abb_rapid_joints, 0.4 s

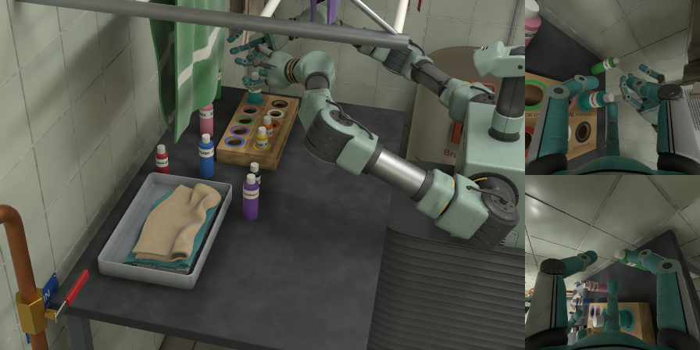R joints 88 52 -63 78 -103 48 -19, 732 -307 141, 84 46 -29, -26 -14 -96, 51, tips 0 -34 147, 29 16 147, -29 17 146. L joints 113 4 -96 85 -146 57 59, 646 -178 155, 78 -51 -35, 30 -18 94, 47, tips 0 31 147, 27 -15 146, -27 -16 146. Torso joints 11. Base. Camera 225 1485 1027, 19 -80 -57, -97 -25 3
T_ROB_R: MoveAbsJ [87.9,52.2,-62.8,77.9,-102.9,48.4,-19.3], vmax, fine, tool0;
T_ROB_R: g_MoveTo 51.3;
T_ROB_R: Set_thumb [0.0,-33.7,146.6];
T_ROB_R: Set_index [28.8,16.4,146.6];
T_ROB_R: Set_middle [-29.5,17.2,146.4];
T_ROB_L: MoveAbsJ [113.1,4.2,-95.8,85.0,-146.0,56.7,59.2], vmax, fine, tool0;
T_ROB_L: g_MoveTo 46.7;
T_ROB_L: Set_thumb [0.0,31.4,146.6];
T_ROB_L: Set_index [27.2,-15.5,146.3];
T_ROB_L: Set_middle [-27.2,-15.5,146.4];
Set_torso [11.0];
Set_base [0.0,0.0,0.0];

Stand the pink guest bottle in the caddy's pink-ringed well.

T_ROB_R: g_MoveTo 51.4;
T_ROB_R: Set_thumb [0.0,-33.8,146.6];
T_ROB_R: Set_index [28.1,16.6,146.6];
T_ROB_R: Set_middle [-28.9,16.7,147.1];
T_ROB_L: MoveAbsJ [112.6,11.7,-96.2,89.4,-146.4,56.0,57.8], vmax, fine, tool0;
T_ROB_L: g_MoveTo 50.0;
T_ROB_L: Set_thumb [0.0,33.3,146.6];
T_ROB_L: Set_index [28.5,-16.6,146.3];
T_ROB_L: Set_middle [-27.6,-15.6,146.4];
Set_base [-0.1,0.1,0.0];
